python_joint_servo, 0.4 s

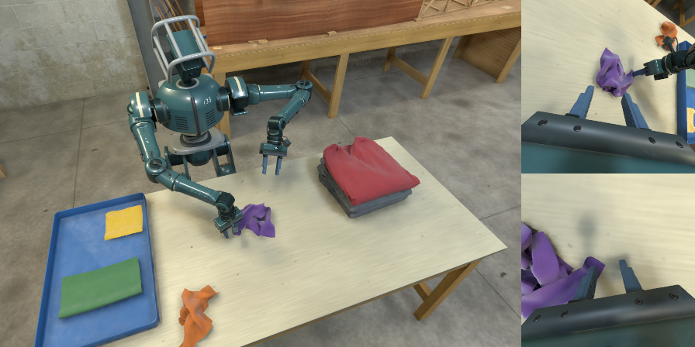R joints 76 -1 -92 49 -97 78 32, 544 28 817, -2 6 -100, 32 -95 -6, 40. L joints 84 85 -86 136 -107 54 56, 414 252 988, 53 -31 -79, -9 -95 31, 50. Torso joints 386. Base. Camera 1324 -112 1938, -67 23 -70, 33 94 0
right.servo_j([1.318, -0.022, -1.606, 0.857, -1.691, 1.353, 0.565])
right.gripper.move(0.040)
left.servo_j([1.471, 1.481, -1.505, 2.366, -1.871, 0.941, 0.972])
left.gripper.move(0.050)
torso.move(0.386)
base.move(0.000, 0.000, 0.000)

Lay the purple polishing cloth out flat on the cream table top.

right.servo_j([1.318, -0.029, -1.606, 0.847, -1.691, 1.353, 0.563])
